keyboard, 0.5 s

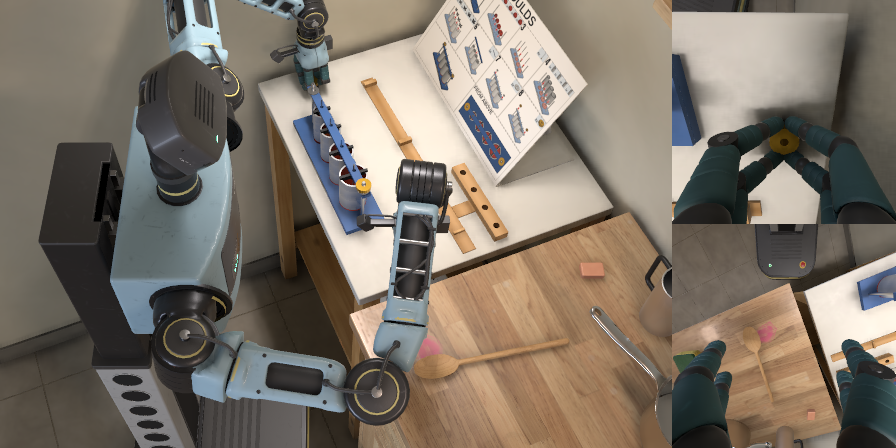R 128 1282 731, 0 100 0, -1 0 100, 112, tips 19 -66 131, 19 66 131, -19 66 131, -19 -66 131. L -49 1534 1339, 0 100 0, -37 0 93, 0, tips 19 8 130, 19 -8 129, -19 -6 129, -19 7 129. Base. Camera 1550, 0 85 53, 100 0 0

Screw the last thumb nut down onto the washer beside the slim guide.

L> r80 s10 q4 x1 thumb 0 3 2 index 0 -7 3 middle 0 -6 3 ring 0 6 4
